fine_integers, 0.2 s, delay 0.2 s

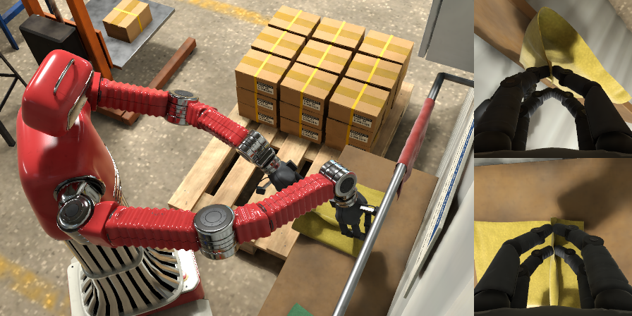R 749 -405 57, 27 -22 -94, -71 -70 -4, 0, tips 18 -7 148, 18 7 148, -18 8 148, -18 -6 147. L 650 -274 59, 51 -56 -65, 28 82 -50, 0, tips 19 4 147, 18 -8 147, -18 -5 147, -18 4 147. Camera 327 -979 1352, 11 58 -81, 96 -28 -8
74924,-40535,5721,27581,-11736,5258,0,1786,-696,14789,1842,722,14773,-1842,767,14833,-1842,-596,14691,64961,-27368,5919,1480,24013,-7771,0,1876,355,14720,1842,-811,14690,-1842,-483,14704,-1842,427,14665

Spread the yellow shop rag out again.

76804,-38592,3048,27303,-11662,5826,0,1846,2540,12652,1842,-3640,11466,-1842,-3677,11434,-1842,3539,11523,67117,-24958,2697,-1896,24510,-8435,0,1839,-2825,12504,1842,3451,11518,-1842,3638,11448,-1842,-3687,11427
